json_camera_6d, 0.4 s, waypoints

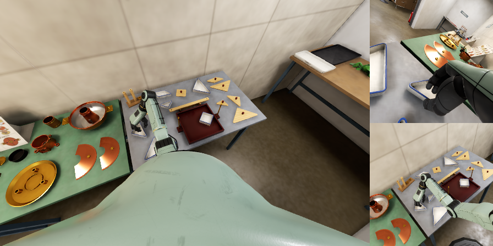R -308 33 889, 0 54 84, -85 45 -29, 24, tips 19 35 149, 31 78 150, 8 78 150, -13 48 79. Base. Camera 1646, 0 -54 -84
{"arm": {"position": [-0.308, 0.033, 0.889], "rotation": [0.533, 0.714, -0.455, -0.846, 0.449, -0.287], "gripper": 0.024, "thumb": [0.019, 0.035, 0.149], "index": [0.031, 0.078, 0.150], "middle": [0.008, 0.078, 0.150], "ring": [-0.013, 0.048, 0.079]}, "base": [0.000, 0.000, 0.000]}

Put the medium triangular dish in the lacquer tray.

{"arm": {"position": [-0.309, 0.050, 0.914], "rotation": [0.532, 0.715, -0.454, -0.847, 0.449, -0.287], "gripper": 0.024, "thumb": [0.020, 0.035, 0.149], "index": [0.031, 0.078, 0.150], "middle": [0.008, 0.078, 0.150], "ring": [-0.013, 0.048, 0.079]}, "base": [0.000, 0.000, 0.000]}
